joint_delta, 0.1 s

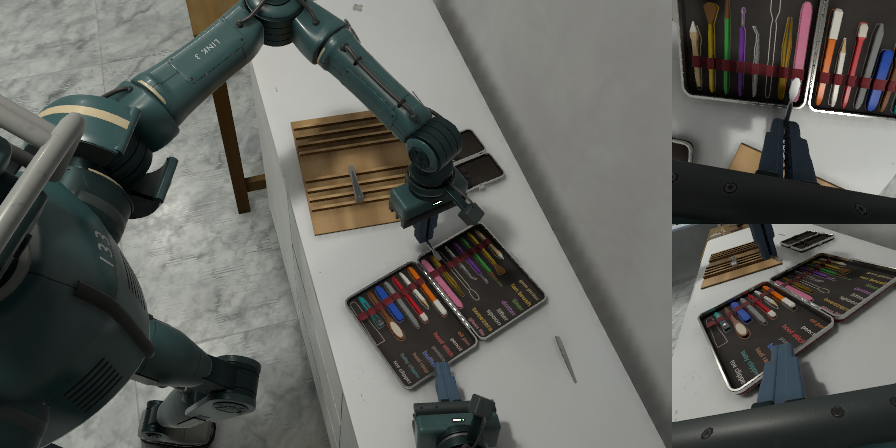R joints 63 8 -71 47 -52 64 -88, 536 100 816, -19 90 -40, 98 21 1, 0. L joints 107 58 -119 96 99 -70 -20, 485 320 846, 6 -7 -100, -81 -59 -1, 4. Torso joints 310. Base. Camera 422 -244 1747, -8 52 -85, 99 16 1

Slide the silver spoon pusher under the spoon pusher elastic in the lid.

R499498497496497501498501 L474401511403536521520496 B500500500
